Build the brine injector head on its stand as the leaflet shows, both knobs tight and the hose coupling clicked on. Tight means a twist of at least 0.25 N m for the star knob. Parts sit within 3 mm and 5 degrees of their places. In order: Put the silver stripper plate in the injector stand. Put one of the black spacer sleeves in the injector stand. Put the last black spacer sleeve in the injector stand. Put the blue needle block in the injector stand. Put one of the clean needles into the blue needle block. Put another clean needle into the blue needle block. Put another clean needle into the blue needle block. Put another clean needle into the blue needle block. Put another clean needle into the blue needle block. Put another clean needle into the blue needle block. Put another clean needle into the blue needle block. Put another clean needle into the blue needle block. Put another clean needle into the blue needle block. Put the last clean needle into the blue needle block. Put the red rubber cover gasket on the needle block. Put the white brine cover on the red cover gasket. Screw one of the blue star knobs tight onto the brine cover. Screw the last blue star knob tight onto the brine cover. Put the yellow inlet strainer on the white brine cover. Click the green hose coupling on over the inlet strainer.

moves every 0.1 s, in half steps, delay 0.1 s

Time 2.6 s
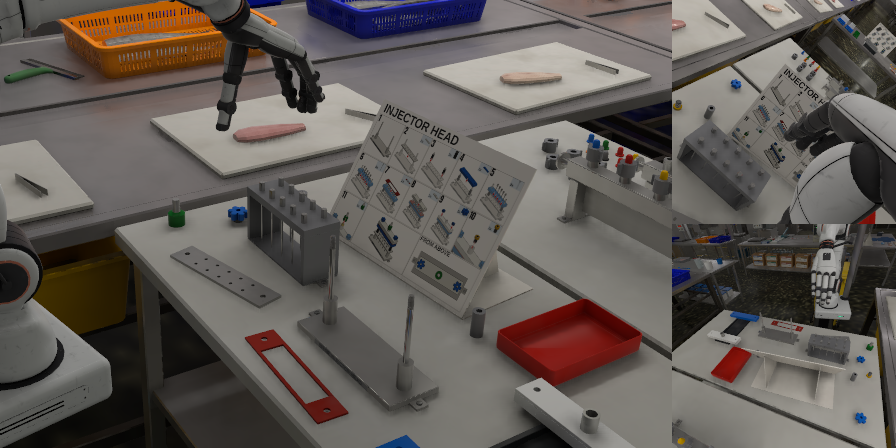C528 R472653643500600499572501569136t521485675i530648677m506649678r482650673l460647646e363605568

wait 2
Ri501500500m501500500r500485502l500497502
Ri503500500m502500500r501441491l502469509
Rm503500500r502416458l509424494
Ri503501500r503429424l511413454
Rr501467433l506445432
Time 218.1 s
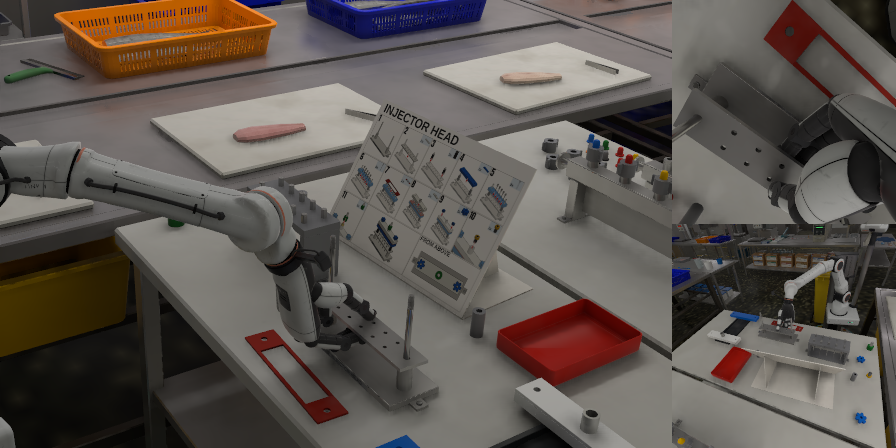C528 R521722592578537550472593476002t522560674i534583678m509582679r485561580l469560572e374653575

Rt500498500i500501499m500501499
Rt500498500i500501499m500502499
Rt500497500i500501499m500502499
Rt500491501i500505500m500506499r500500504l501497503
Rt500490501i499506500r500498505l500498504
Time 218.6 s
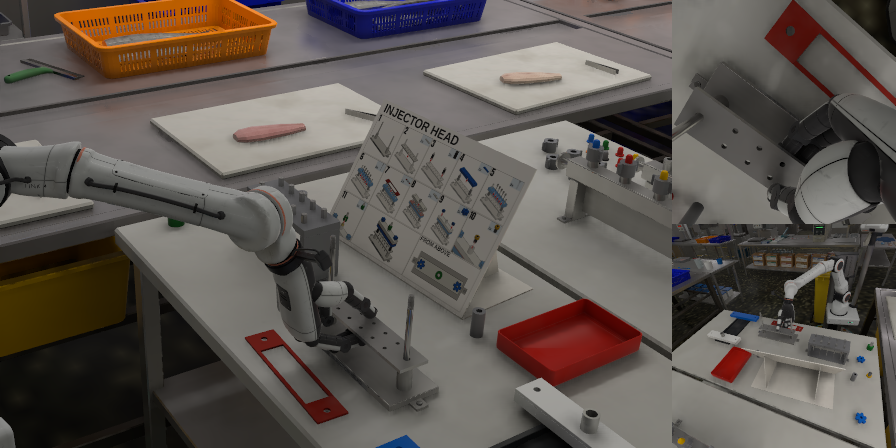C528 R521722592578537550472593476009t522557674i534587677m509586678r485561580l469559573e374653575

Rt500490502m500502500r500497510l501497508
Ri500500501
Ri500497500r500500505l501500505
Rt500498500r500500503l500500502
Rt500499500i500498500r500500503l500500503
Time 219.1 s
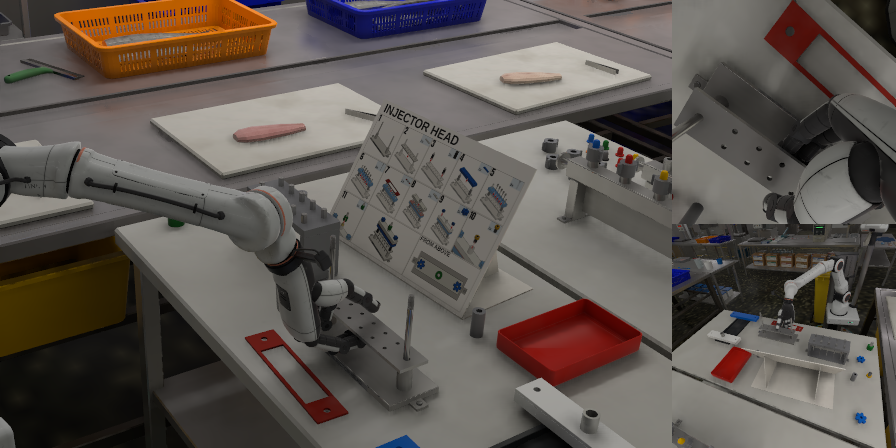C528 R521722592578537550472593476023t522545676i534590678m509589678r486558590l470556581e374653575

hold
Rr500499502
hold
Rr500500501
Rl501499501
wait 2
R487498494
R475496486
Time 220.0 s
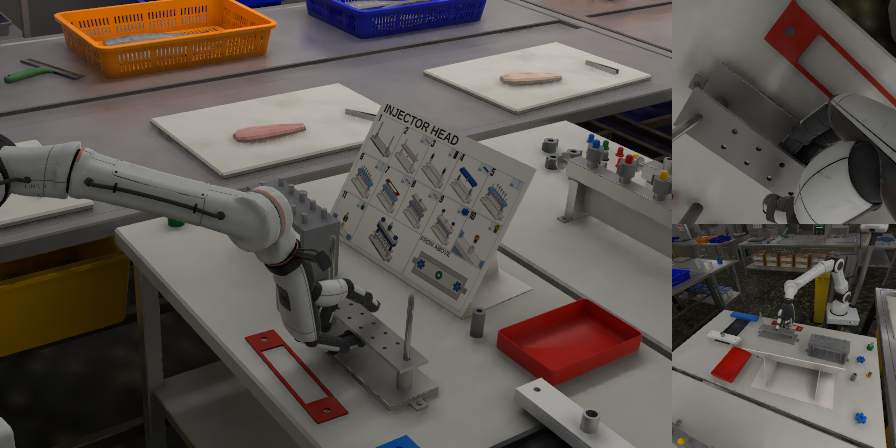C528 R521722592578537550472593476023t521544676i534589678m509589678r486557594l470555585e374653575

R460496474
R449498466
R445498463
R449494468498496501500
R469488480492486497500
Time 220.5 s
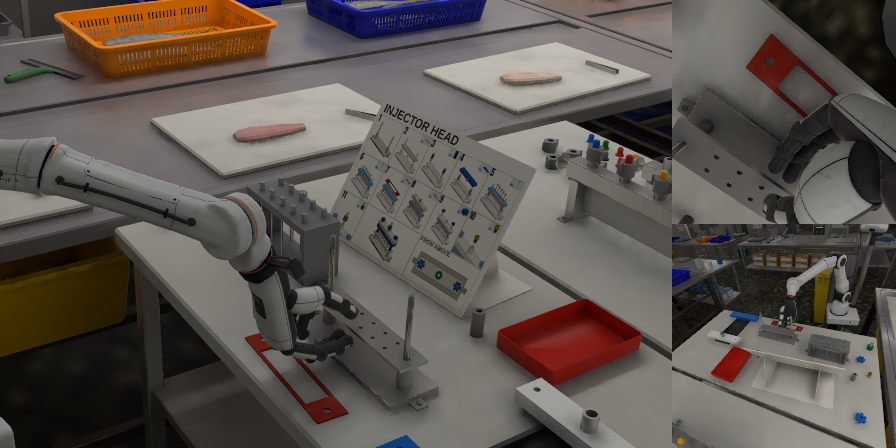C528 R510722585579536550472593476023t521544676i534589678m509589678r486557594l470555585e364649573

R487482488486476492500
R497478493484472491500
R498476494482470492500
R499476496483470489500
R499476498483470489500
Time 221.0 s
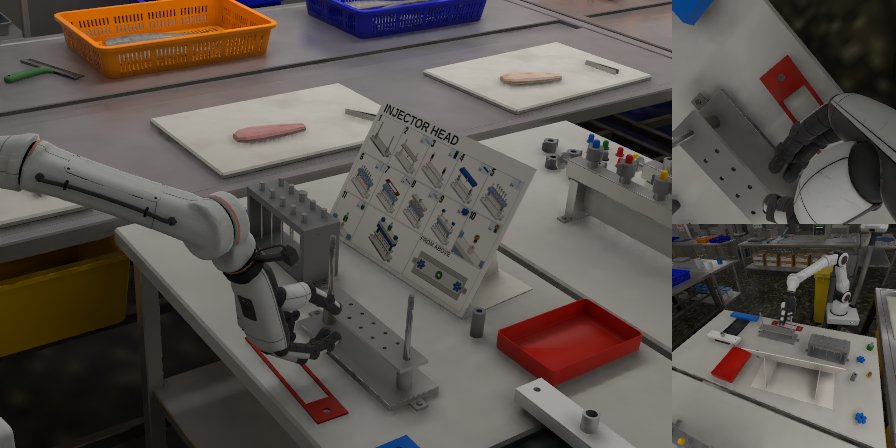C528 R505718582569538561485590460023t521544676i534589678m509589678r486557594l470555585e361647572

R500476496483470489500
R500478496483470489500
R501480497484472491500
R503482497483472489500
R503484497483470489500
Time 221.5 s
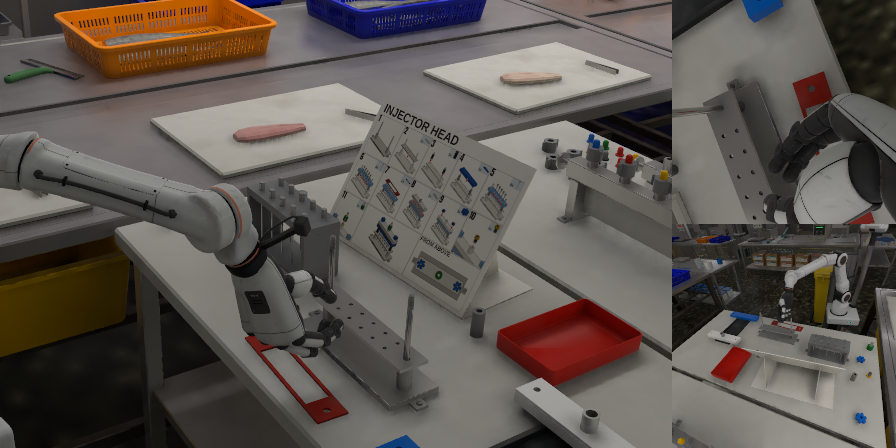C528 R504712582553544573507583445023t521544676i534589678m509589678r486557594l470555585e362648571

R501484497483470489500
R500484500483472489500
R500486500483472489500
R502486499483472489500
R502486499483472489500
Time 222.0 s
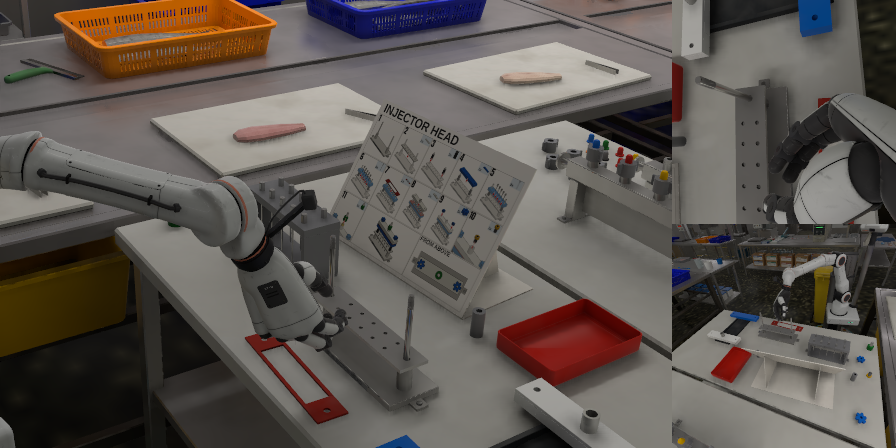C528 R504709582536552578532571438023t521544676i534589678m509589678r486557594l470555585e364649570

R503486501483470489500
R501490502483472489500
R503490501483472489500
R503488503483472489500
R503488503483472489500
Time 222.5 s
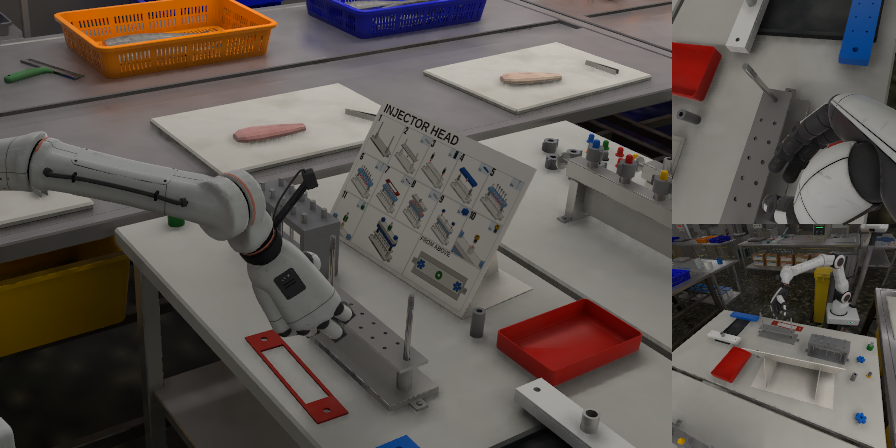C528 R504707582519562576556556439023t521544676i534589678m509589678r486557594l470555585e367650570

R502490506481472490500
R502492506481472490500
R504492505483472489500
R503492503484472491500
R502492506481472490500
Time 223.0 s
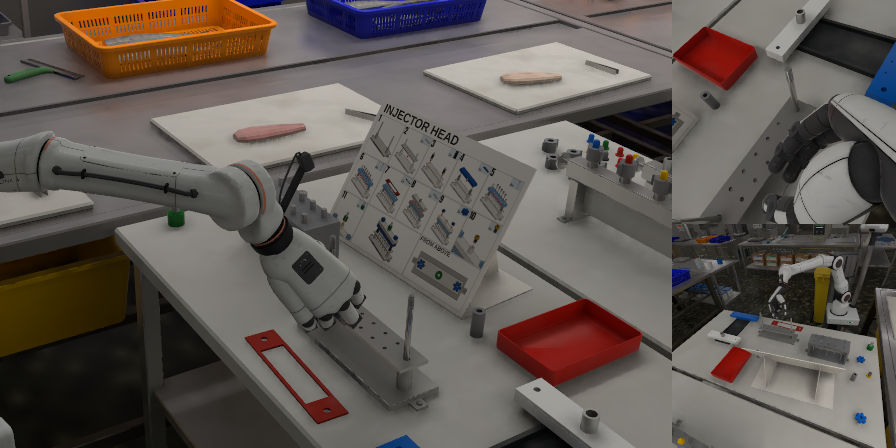C528 R504706582506574567576540449023t521544676i534589678m509589678r486557594l470555585e370651569

R503492507481472490500
R501492508483472489500
R503494507483470489500
R503494507481472490500
R501496508481472490500
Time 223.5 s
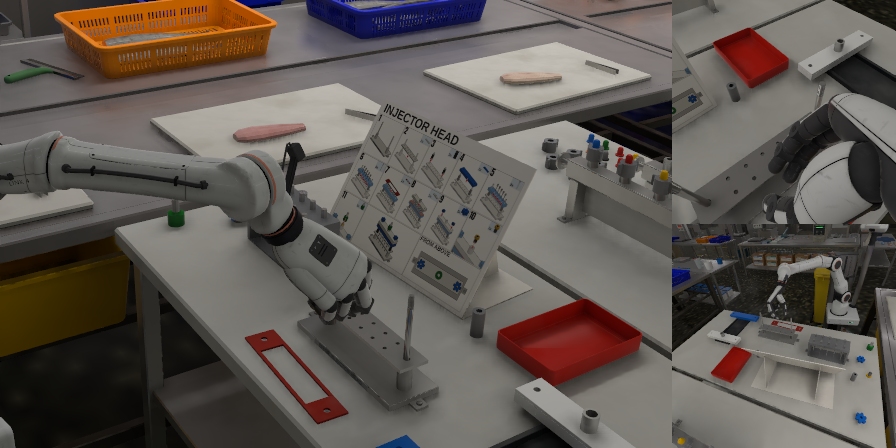C528 R505705583496584553591525467023t521544676i534589678m509589678r486557594l470555585e373653570

R501496508483472489500
R503496507483472489500
R503496507481472490500
R501496508481472490500
R499496509481472490500t500497500i500503500m499503500
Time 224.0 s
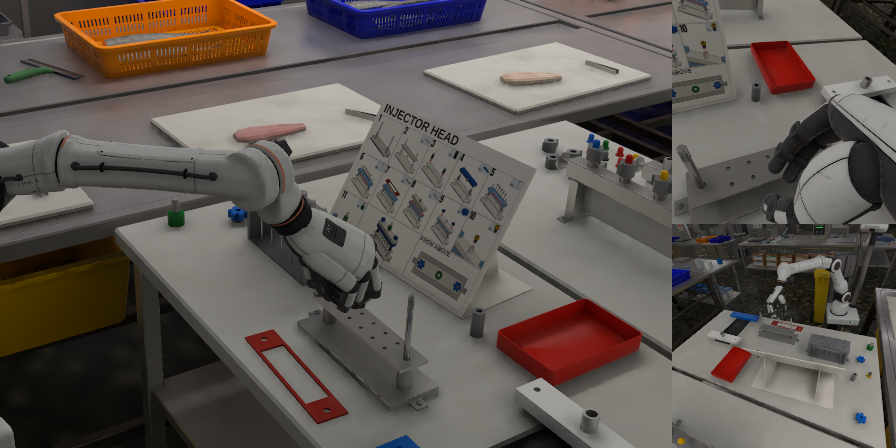C528 R506705583492593535599512490023t521544676i534589678m509589678r486557594l470555585e376654571

R498496507481474490500
R498496505481472490500
R498498505481472490500t500496500i500504500m500504500
R498498505481472490500t500497500i500502500m500502500
R496496506479472491500t500494500i500505500m500505500
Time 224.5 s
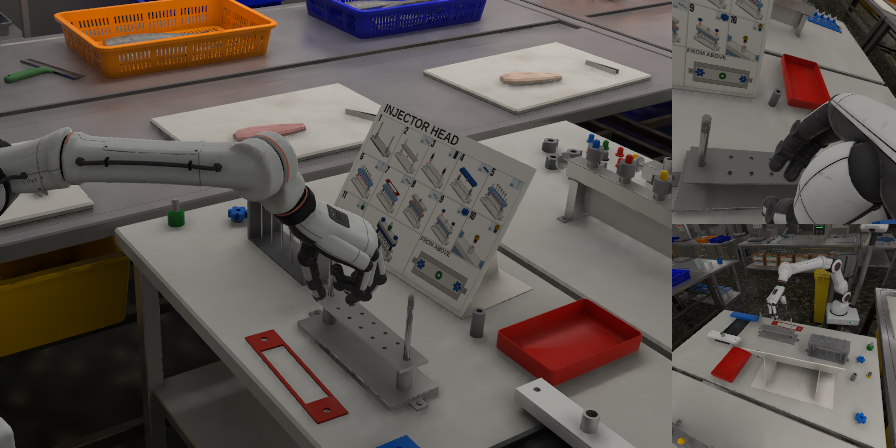C528 R506705584494599515599503516030t521541676i534592678m509592678r486557594l470555585e376655572

R496496506482474492500t500498500i500502500m500502500
R497498503487480494500t500496500i500504500m500504500
R496498501492486495500
R496498501
hold
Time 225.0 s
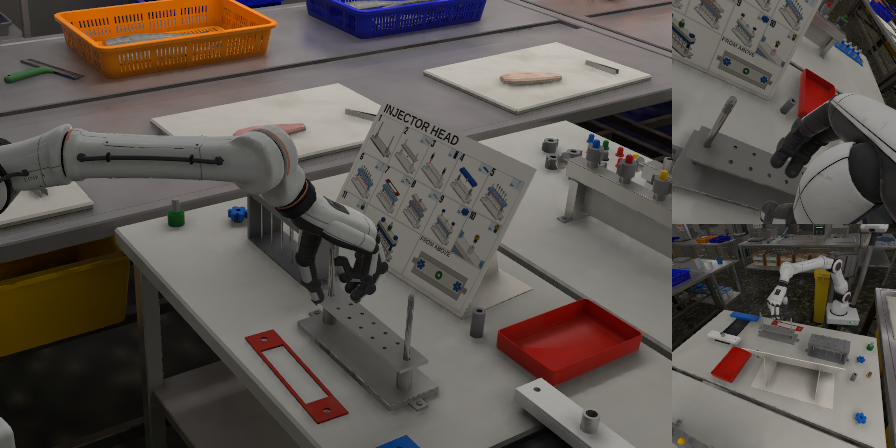C528 R506705583499600500593501536041t521535676i534598678m509598678r486557594l470555585e376654573

R498500501500500500500
hold
R498496501
R497488499e502492499
R497474499e500478500
R498460501e500466500
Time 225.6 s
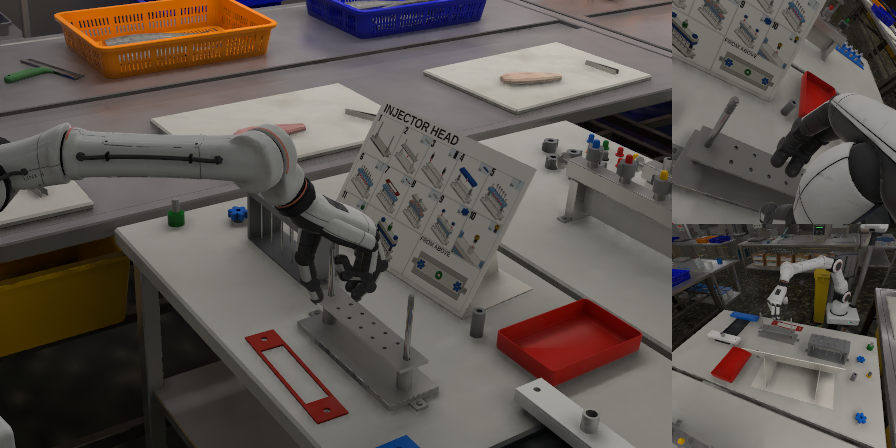C528 R506705584500600499593500537043t521534676i534598678m509598678r486557594l470555585e376654573

R498450501e503462501
R498450501e503462501
R496454500e500460500
R496460500e500460500
R498460501e500460500
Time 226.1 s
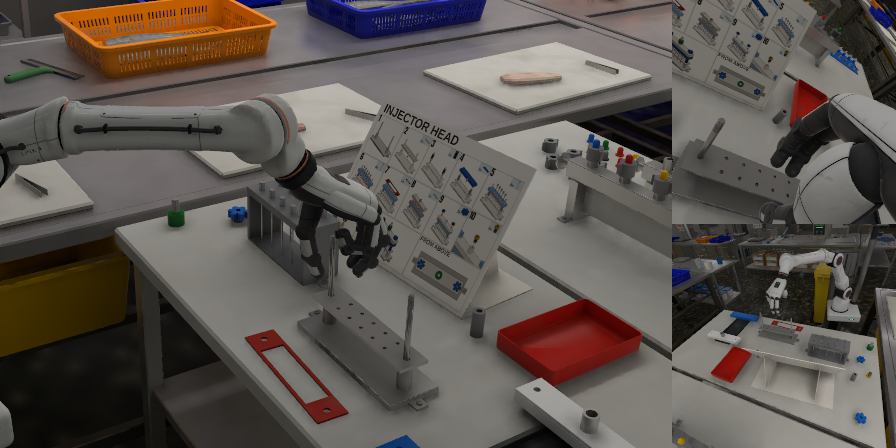C528 R506693584500600499593500537043t521534676i534598678m509598678r486557594l470555585e376644573

R498456501e503460501
R498458501e500460500
R497462499e500460500
R497472499e498460501
R496484501
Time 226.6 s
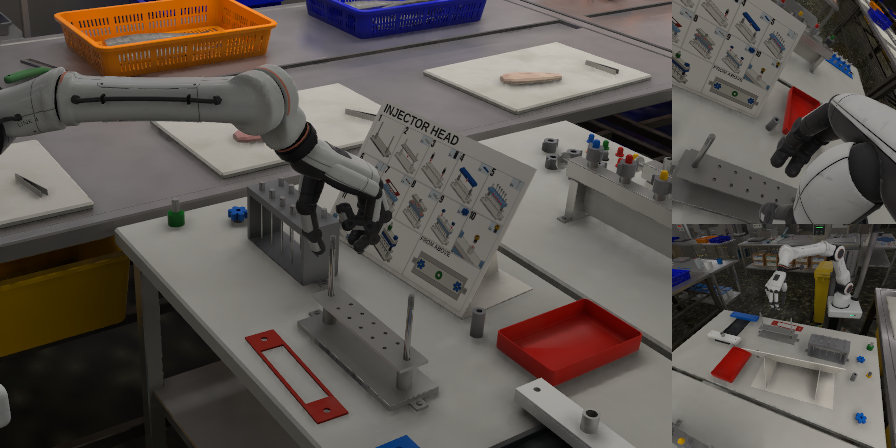C528 R507682584500600499593500537043t521534676i534598678m509598678r486557594l470555585e376633573

R496494501
hold
hold
hold
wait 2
R496498501 B500499500
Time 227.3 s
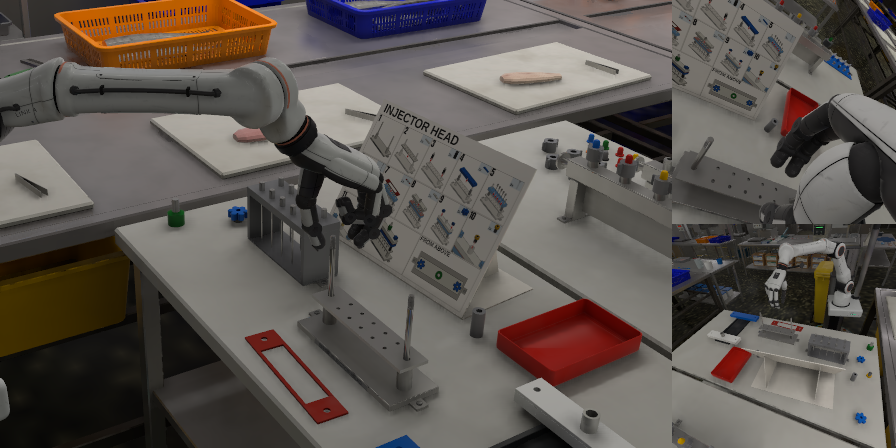C528 R506680584500600499593500537043t521534676i534598678m509598678r486557594l470555585e376630573

R494498502 B500498500
R493498503 B501497500
R491496505 B501497500
R491496505 B501496500
R488496507 B501495500
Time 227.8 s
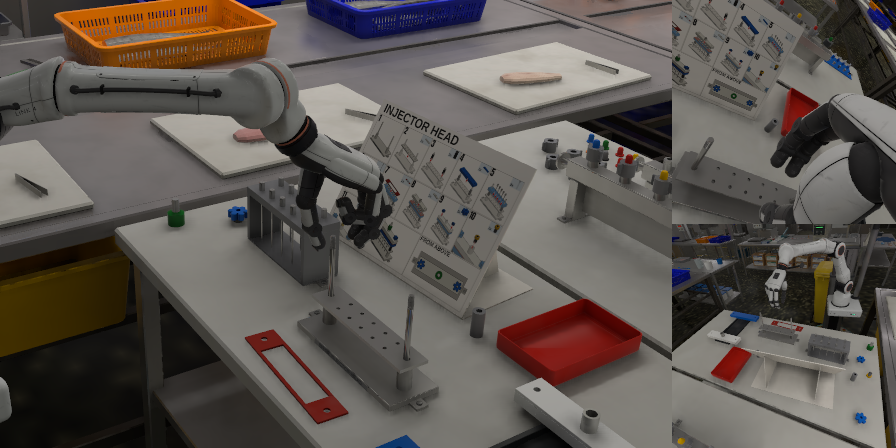C528 R506681584500600499593500537043t521534676i534598678m509598678r486557594l470555585e376629573

R488498507 B501494500
R486498508 B501494500
R486498508 B502493500
R484498508 B502492500
R485498510 B502491500
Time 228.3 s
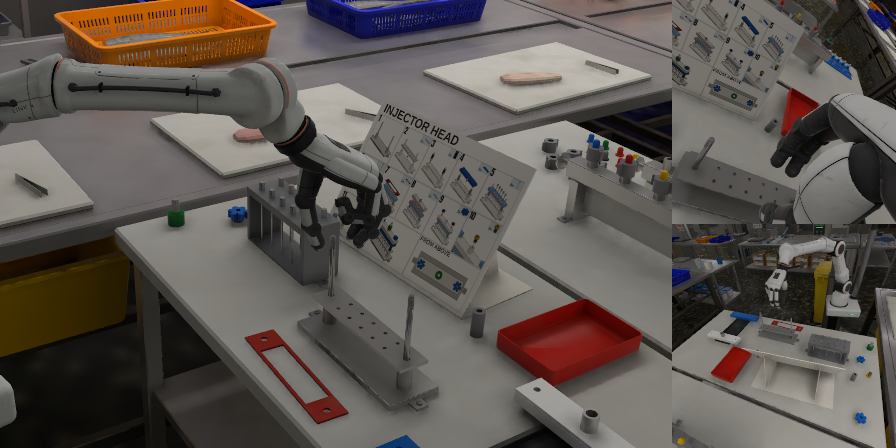C528 R506680584500600499593500537043t521534676i534598678m509598678r486557594l470555585e375627572

R482496509 B502491500
R481496512 B502491500
R479496512 B502490500
R479500512 B502489500
R479498512 B502488500
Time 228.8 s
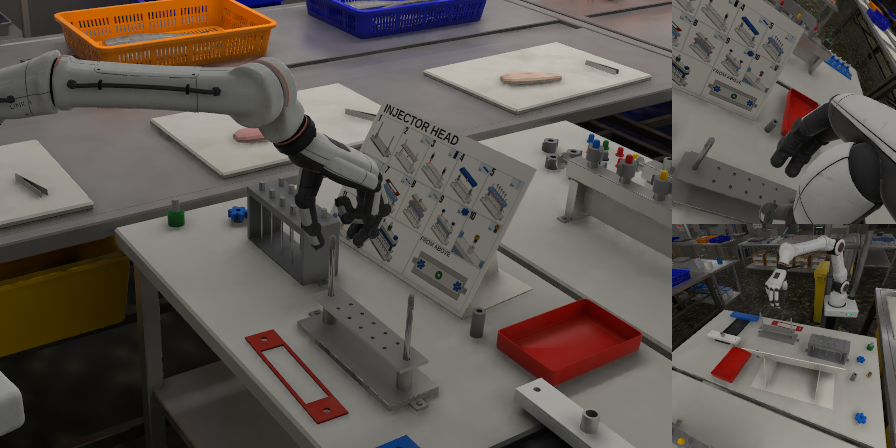C528 R506680584500600499593500537043t521534676i534598678m509598678r486557594l470555585e375625570

R478498515 B503488500
R476498516 B503487500
R476498516 B503487500
R475498514 B503486500
R472498517 B503486500
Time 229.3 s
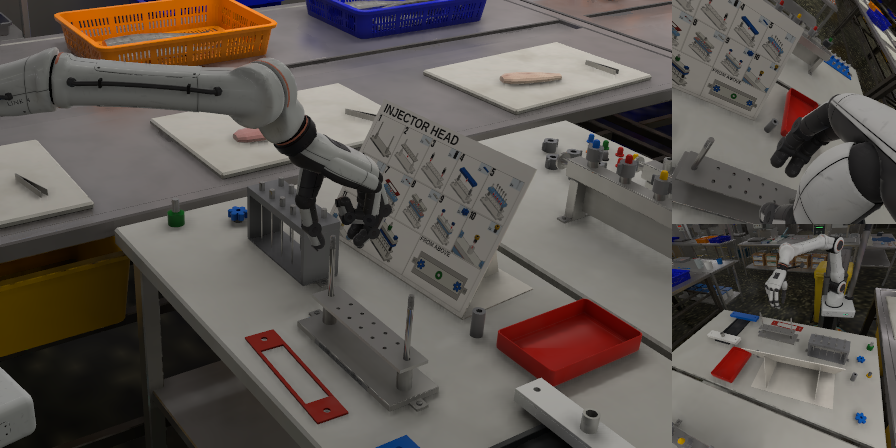C528 R506680584500600499593500537043t521534676i534598678m509598678r486557594l470555585e374623567

R473498519 B503486500
R472496517 B503485500
R472498517 B503485500
R474498516 B503485500
R471498520 B504484500
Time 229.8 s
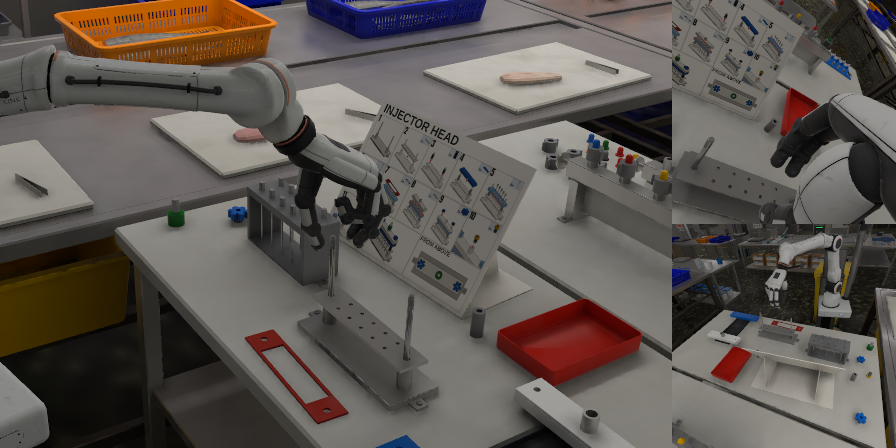C528 R506681584500600499593500537043t521534676i534598678m509598678r486557594l470555585e374620563

R471498520 B504483500
R473500519 B503484500
R468498518 B503484500
R468496518 B504484500
R471498520 B504483500
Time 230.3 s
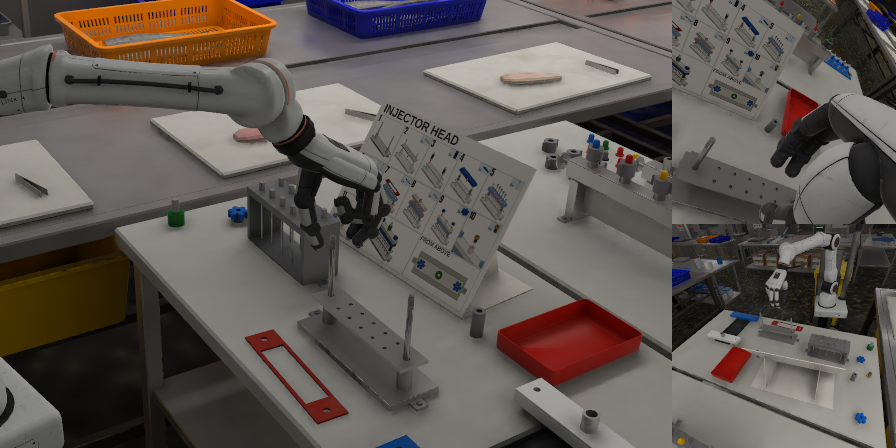C528 R506680584500600499593500537043t521534676i534598678m509598678r486557594l470555585e374619558

R471500520 B504482500
R470498518 B503483500
R469496520 B503484500
R467498521 B504483500
R471500520 B504483500
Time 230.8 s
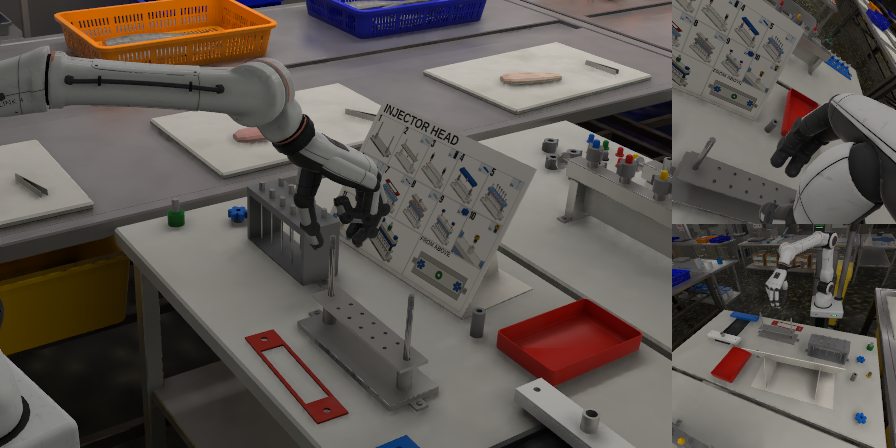C528 R506680584500600499593500537043t521534676i534598678m509598678r486557594l470555585e375618553

R472500517 B504483500
R469498520 B504483500
R469498520 B504483500
R472498517 B503484500
R473498519 B503484500
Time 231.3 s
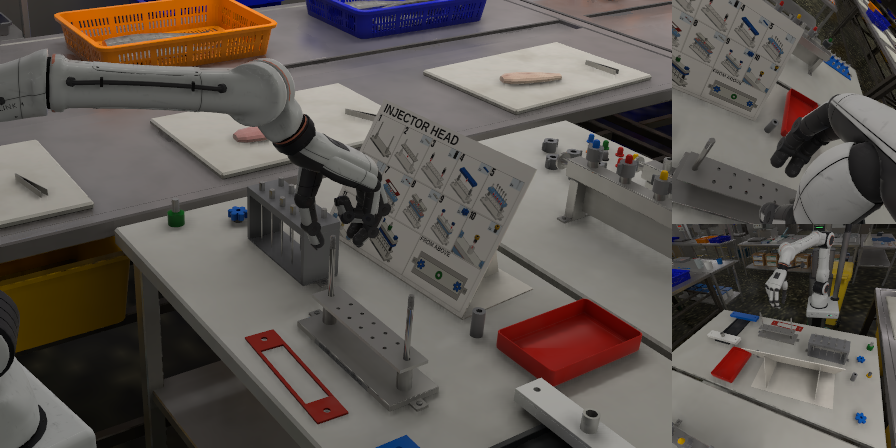C528 R506680584500600499593500537043t521534676i534598678m509598678r486557594l470555585e376617547

R472498517 B503484500
R472500517 B503485500
R472498517 B504485500
R475500518 B504485500
R477500517 B503485500
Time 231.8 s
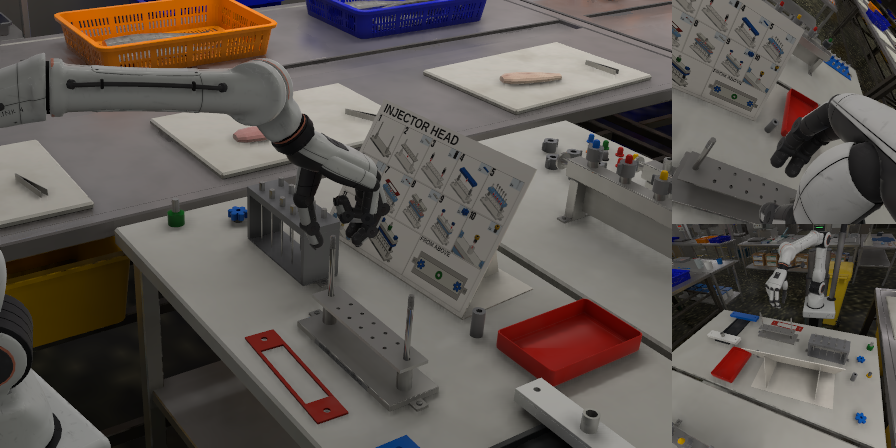C528 R506680584500600499593500537043t521534676i534598678m509598678r486557594l470555585e377617541

R476498516 B503486500
R476498516 B503486500
R478500515 B503487500
R477500513 B502487500
R478498515 B502488500
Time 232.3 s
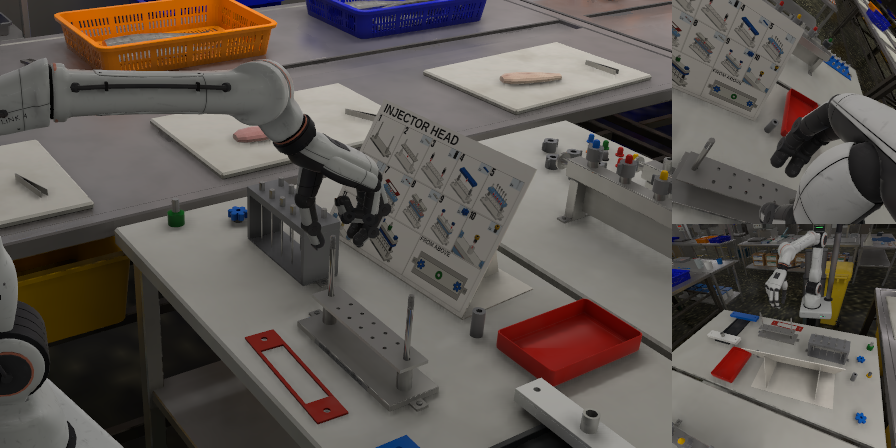C528 R506680584500600499593500537043t521534676i534598678m509598678r486557594l470555585e380618534

R481498512 B503488500
R482498513 B503489500
R483500511 B502490500
R482500509 B502491500
R483498511 B502491500
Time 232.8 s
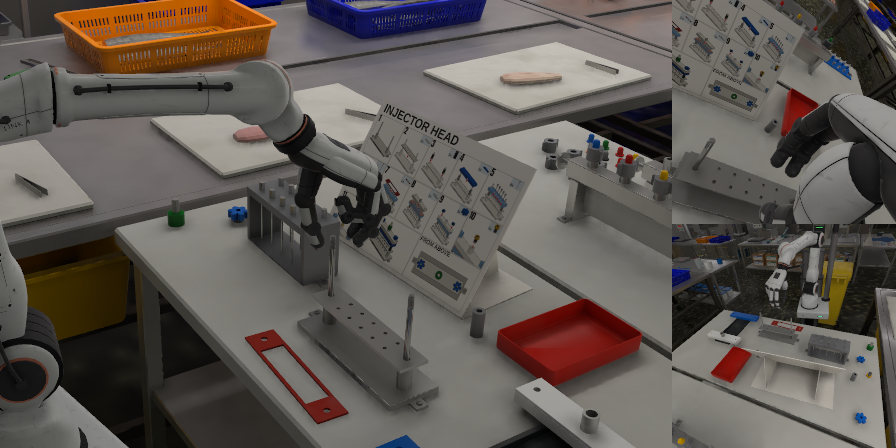C528 R506680584500600499593500537043t521534676i534598678m509598678r486557594l470555585e382618529

R486498509 B502491500
R488500507 B502492500
R488500507 B501493500
R488500509 B501494500
R489498506 B501495500
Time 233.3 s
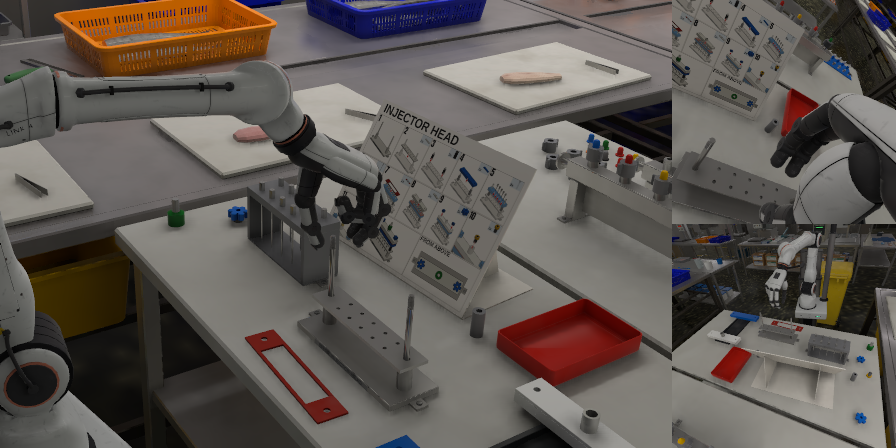C528 R506680584500600499593500537043t521534676i534598678m509598678r486557594l470555585e383619525

R491498505 B501495500
R491500505 B501496500
R494500502 B501496500
R494500502
B500498500
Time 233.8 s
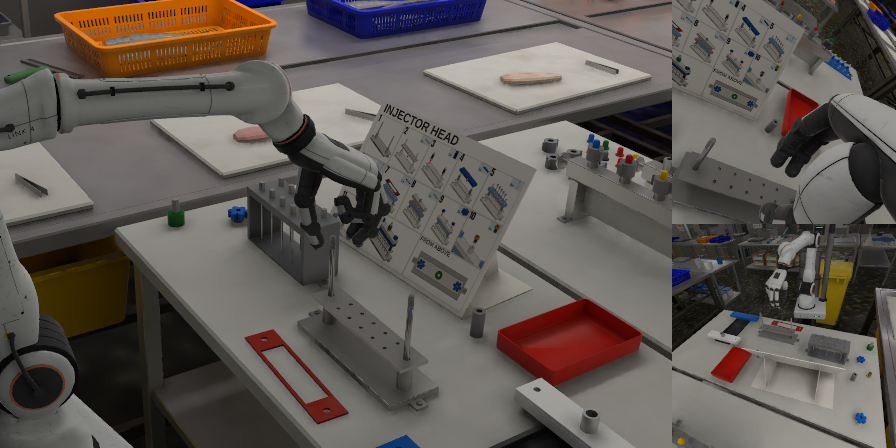C528 R506680584500600499593500537043t521534676i534598678m509598678r486557594l470555585e384619522

hold
R500498500
hold
hold
hold
R514502503
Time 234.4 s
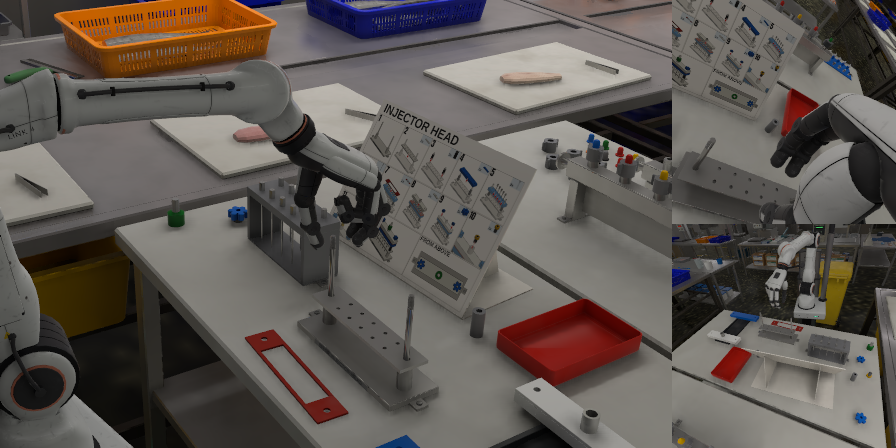C528 R506680584500600499593500537043t521534676i534598678m509598678r486557594l470555585e385619522

R530506510500498500500t500499500i500501500m500501500
R550512519
R568516528500496500500i500501500m500502500
R574520532500496500500t500499500i500501500
R575520534502496499500i500501500
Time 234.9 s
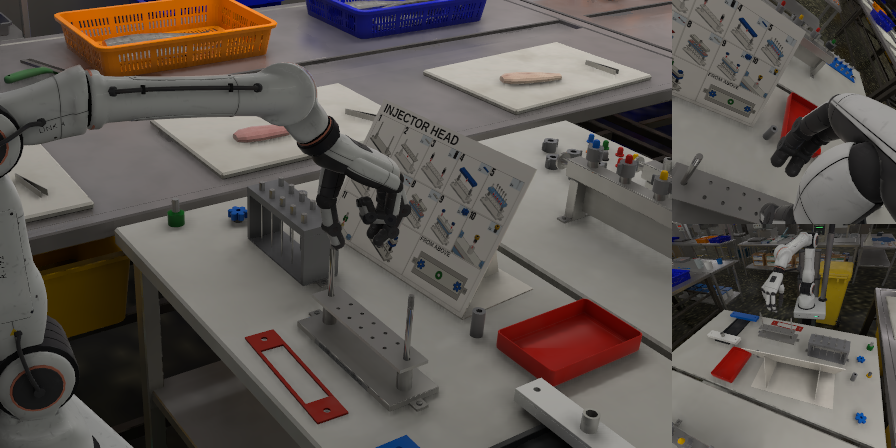C528 R516682588499600499592501539044t521534676i534599678m509599678r486557594l470555585e395617527

R577518535501496497500
R579516532501496497500t500499500i500501500
R576520531501496497500
R572528526501496497500
R571536522503496497500
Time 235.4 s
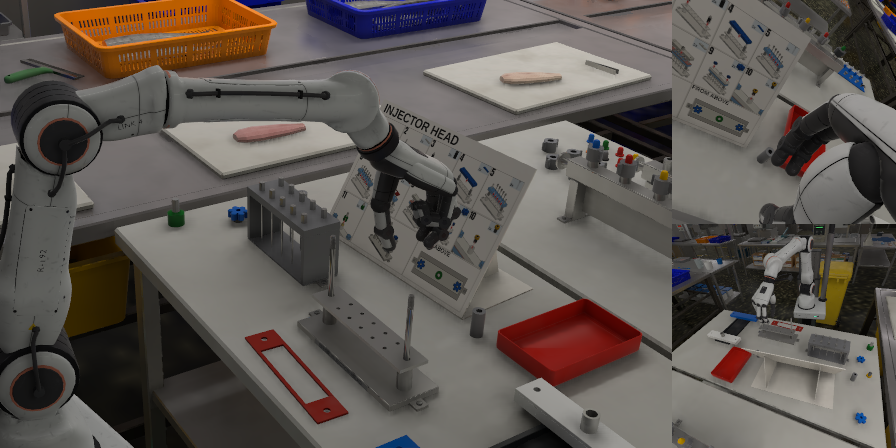C528 R537688598498600498591502542047t521533676i534601678m509600678r486557594l470555585e417619537

R568542521
R565546520501498497500
R564550521500496496500
R564552521
R563554519503498497500
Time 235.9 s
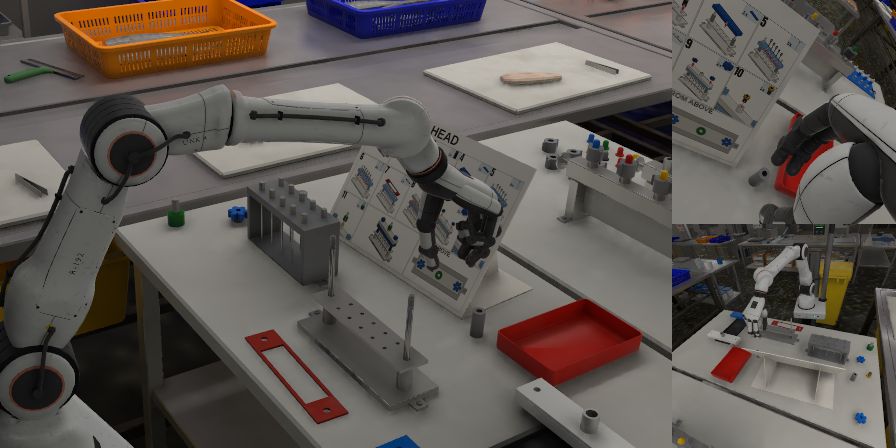C528 R556701604498600498589502546047t521533676i534601678m509601678r486557594l470555585e436627545

R555556515503496497500
R545558513
R524546508
R508532503
R498514501
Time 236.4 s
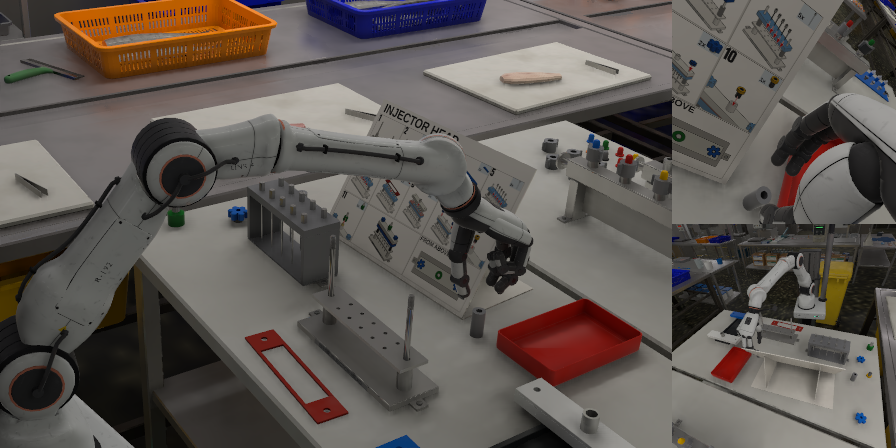C528 R570716608499600499588502548047t521533676i534601678m509601678r486557594l470555585e450636550

R498504501
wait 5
R499498498
hold
hold
hold
R497504499
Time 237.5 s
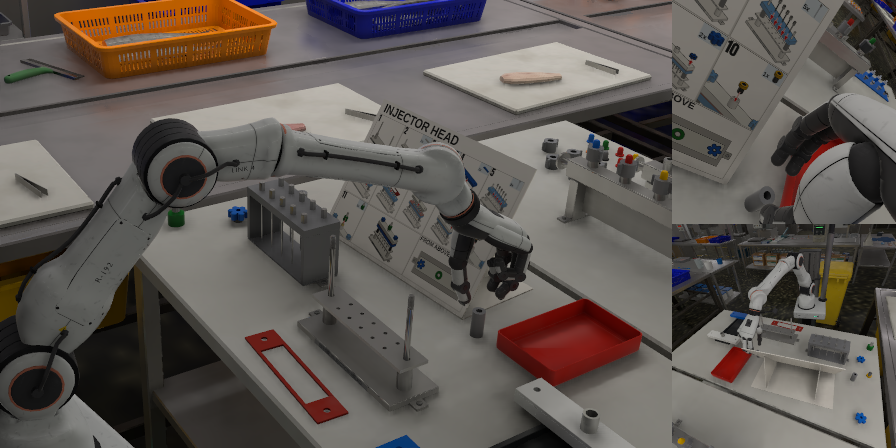C528 R570718609500600499588500547047t521533676i534601678m509601678r486557594l470555585e450636550

R497510497
R497522497498500501500
R497530497
R497534497
R496532495
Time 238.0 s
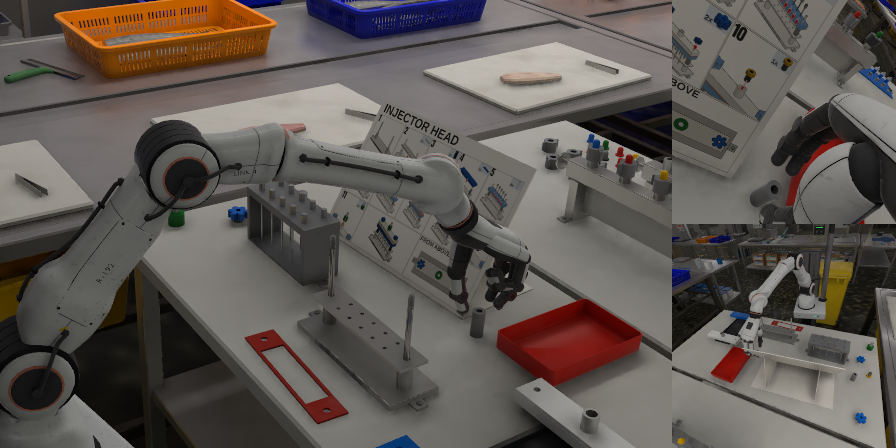C528 R570724608500600498588501548047t521533676i534601678m509601678r486557594l470555585e450636550

R496524495
R497514499
R497506499
hold
hold
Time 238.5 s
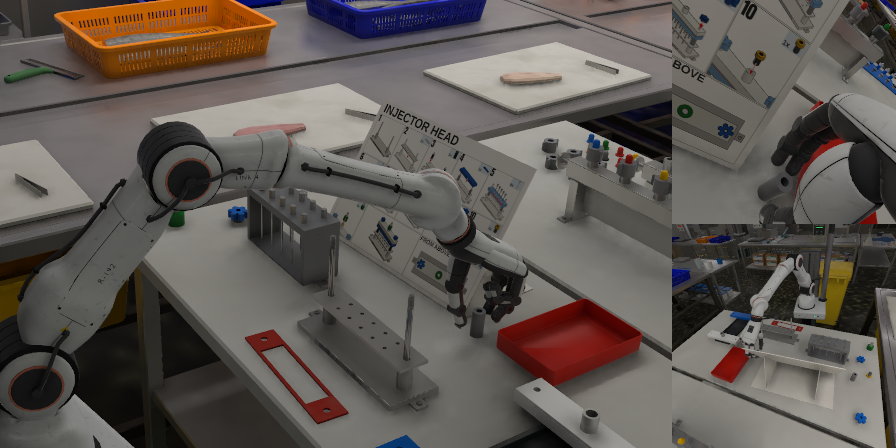C528 R569730608500600498588501548047t521533676i534601678m509601678r486557594l470555585e451637550

hold
Rt501502500i500496500m500497500
Rt501504500i500494500m500495500
Ri500494500m500495500
Rt500504500i500494500m500495500
Rt500503500i500494500m500495500
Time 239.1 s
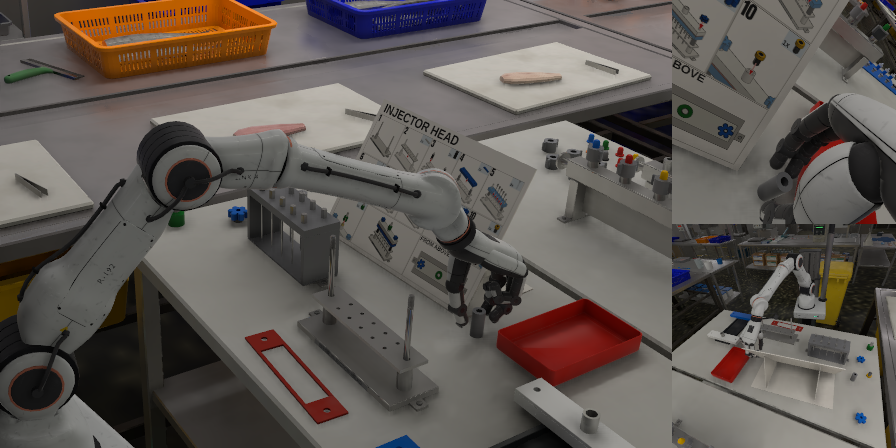C528 R569729608500600498588501547038t522536676i534595678m509596678r486557594l470555585e451637550

Rt500503500i500494500m500495500
Rt500503500i500494500m500495500
Rt500504500i500494500m500495500
Ri500494500m500495500
Rt500504500i500494500m500495500
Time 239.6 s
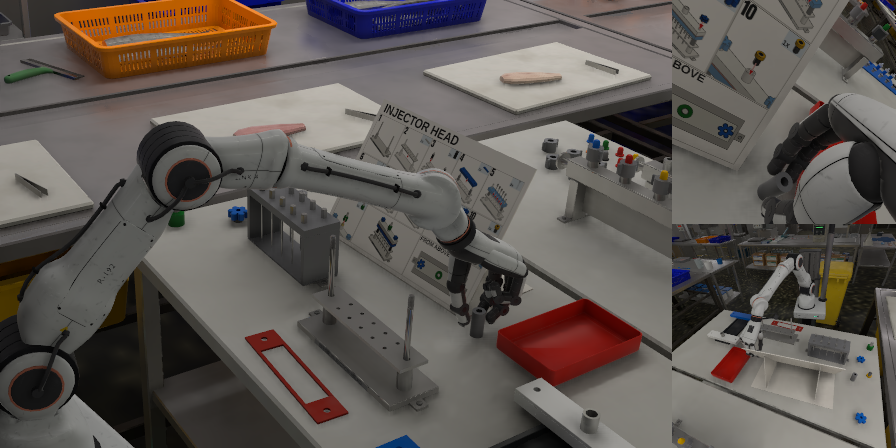C528 R569729608500600498588501547024t522541676i534585678m509588678r486557594l470555585e451637550

Rt500504501i500493500m500495500
Rt500504500i500493499m500495499
Rt500505500i500493500m500495500
Rt500504499i499497499m500499499
Rt500510497i498496498m500497498r500500497l500501498
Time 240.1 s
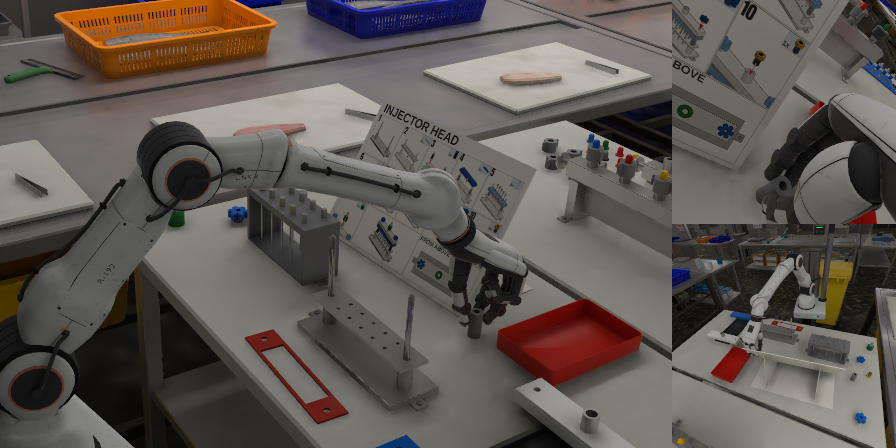C528 R569729608500600498588501547014t522544677i535578679m509582678r486557594l470555585e451637550

Rt501516496i498494497m500495497r500500496l501500496
Rt502517495i498492497m500493497r500500496l501501496
Ri498491497r500500496l501501496
Rt502513496i498492497r500500496l501501496
Rt502510497i498493497m500494498r500501496
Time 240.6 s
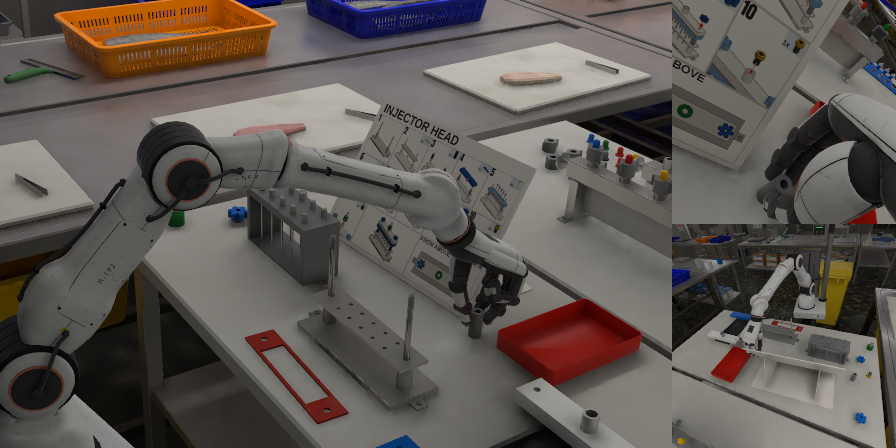C528 R569729608500600498588501547012t521547676i534578679m509582678r486557589l470556580e451637550

Rr500501496l500501497
R498496501i498493498m500495498r500501496l500500497
R498492501r500501496l500501497
R497484499r500501496l500501497
R497474499
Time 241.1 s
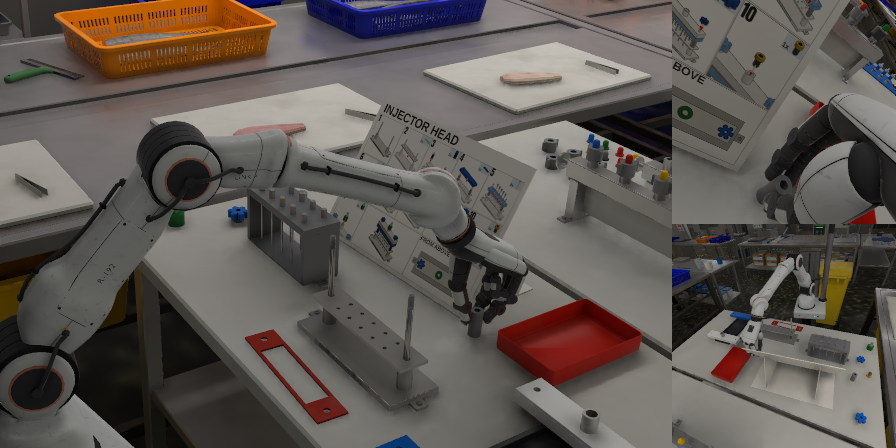C528 R569729608500600498588501547013t521546676i534578679m509582678r486558583l470558575e451637550

R497466499r500502498l500501498
R497464499
R499468498
R499474498r499502499
R497482499
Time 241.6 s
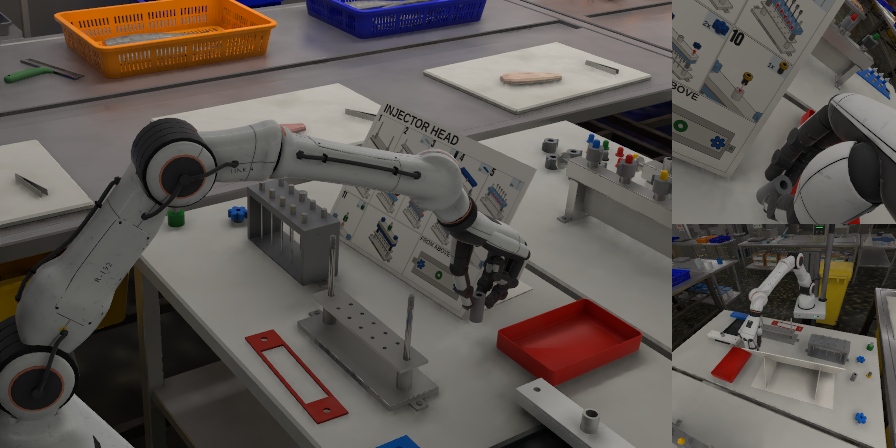C528 R569720608500600499588501547013t521546676i534578679m509582678r486560580l469559572e449636550

hold
hold
hold
R497486497
R493470494
R489448489t503512497m499495498l500501500
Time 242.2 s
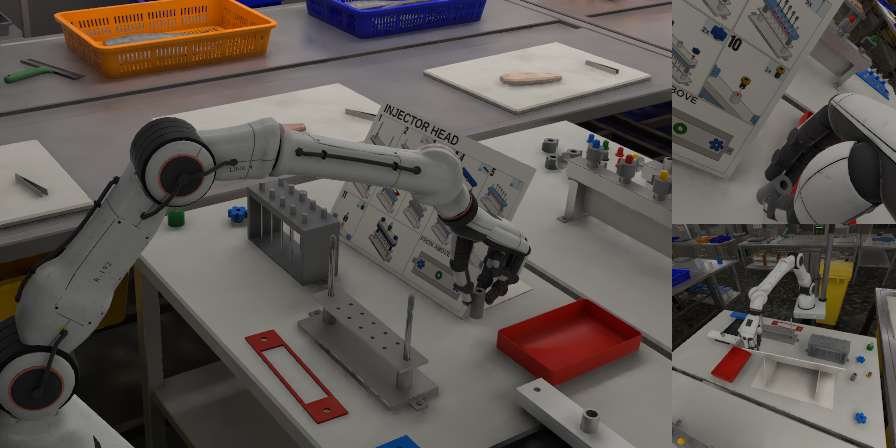C528 R569718608499600498588501547013t521546676i534578679m509582678r486561580l469559572e449635549

R489436487
R488428485
R485430484t503514497i498492497m500494498
R481434479t503515496m500494497
R479440472t502516495i498491496
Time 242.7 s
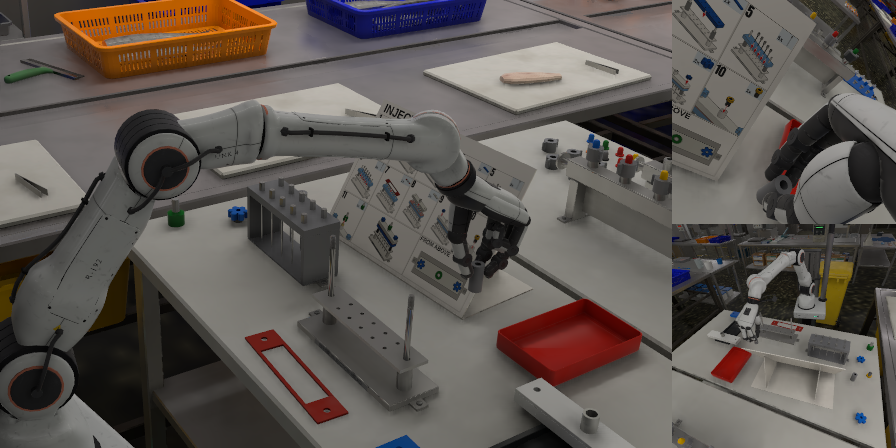C528 R566702604500600499588501547013t522546677i534578679m508581678r485562580l469560572e444631547

R473448463
R467456457501500502500t502515496
R463464452
R458466445501500502500
R453466445
